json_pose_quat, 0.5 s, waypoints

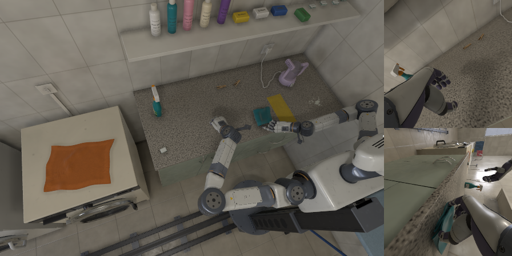R 469 -84 33, 77 -2 -64, -2 100 -6, 47, tips 14 12 124, 21 105 125, 6 44 74, -10 40 66, -21 39 59. L 500 313 162, 8 -11 -99, -100 0 -9, 47, tips 15 -15 125, 21 -78 125, 4 -78 125, -13 -78 122, -28 -80 109. Base. Camera 123 729 1196, 37 -23 -90, -34 -94 10
{"right": {"position": [0.469, -0.084, 0.033], "rotation": [0.423, -0.020, 0.906, -0.022], "gripper": 0.047, "thumb": [0.014, 0.012, 0.124], "index": [0.021, 0.105, 0.125], "middle": [0.006, 0.044, 0.074], "ring": [-0.010, 0.040, 0.066], "little": [-0.021, 0.039, 0.059]}, "left": {"position": [0.500, 0.313, 0.162], "rotation": [0.008, 0.703, -0.708, 0.068], "gripper": 0.047, "thumb": [0.015, -0.015, 0.125], "index": [0.021, -0.078, 0.125], "middle": [0.004, -0.078, 0.125], "ring": [-0.013, -0.078, 0.122], "little": [-0.028, -0.080, 0.109]}, "base": [0.000, 0.000, 0.000]}

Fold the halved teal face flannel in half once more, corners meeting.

{"right": {"position": [0.466, -0.088, 0.040], "rotation": [0.385, 0.108, 0.915, 0.057], "gripper": 0.022, "thumb": [0.015, 0.024, 0.124], "index": [0.015, 0.080, 0.126]}, "left": {"gripper": 0.048}}
